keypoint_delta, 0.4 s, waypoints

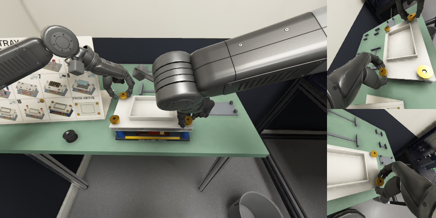R 72 317 262, 0 100 -1, 61 0 79, 30, tips 15 24 124, 24 69 126, 6 70 126, -10 42 56, -22 42 50. L -154 317 382, -1 100 0, -89 -1 -46, 30, tips 16 -25 124, 25 -70 125, 6 -71 125, -10 -42 56, -22 -42 51. Base. Head 1 35. Camera 423, 0 72 69, 100 0 0

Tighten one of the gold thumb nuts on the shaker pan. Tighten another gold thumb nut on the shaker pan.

R501501501537500485465500514t500499500i500502500m500500500r500499506l500498505 L501501500531499477474499525t500500500i500500500m500501500r500500500l500500500 B500500500
